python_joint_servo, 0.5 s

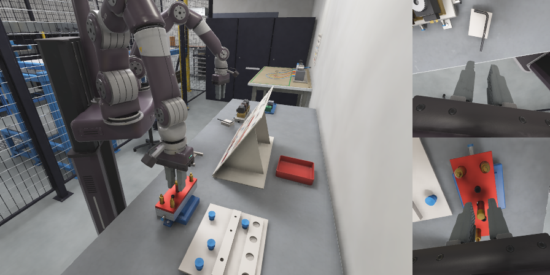R joints 52 5 46 111 0 18 -112, 230 -408 949, 0 0 -100, -86 51 0, 23. L joints 6 28 19 89 0 43 123, 486 233 1012, 0 0 -100, -78 -63 0, 24. Torso joints 764. Base. Camera 247 -892 1353, 13 88 -47, 99 -14 0
right.servo_j([0.912, 0.081, 0.803, 1.937, 0.001, 0.318, -1.954])
right.gripper.move(0.023)
left.servo_j([0.103, 0.490, 0.338, 1.558, -0.002, 0.752, 2.149])
left.gripper.move(0.024)
torso.move(0.764)
base.move(0.000, 0.000, 0.000)

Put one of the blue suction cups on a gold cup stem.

right.servo_j([0.911, 0.035, 0.765, 1.960, 0.000, 0.380, -1.952])
